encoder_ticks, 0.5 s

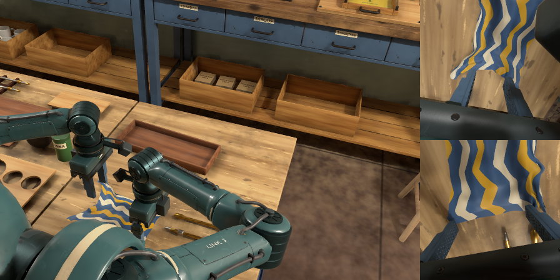R joints 66 32 -86 102 68 -86 -19, 418 -100 13, 0 0 -100, 100 -1 0, 108. L joints 64 22 -72 94 66 -99 -24, 453 63 66, 0 1 -100, -100 0 0, 45. Torso joints 387. Base. Camera -148 -415 816, 74 23 -63, 33 -94 4
2794,2409,1073,3209,2821,1070,1828,108,2775,2298,1227,3116,2799,926,1779,45,387,0,0,2048

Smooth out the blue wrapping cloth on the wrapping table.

2791,2408,1070,3203,2820,1071,1826,108,2770,2294,1224,3126,2798,923,1792,45,386,0,0,2048
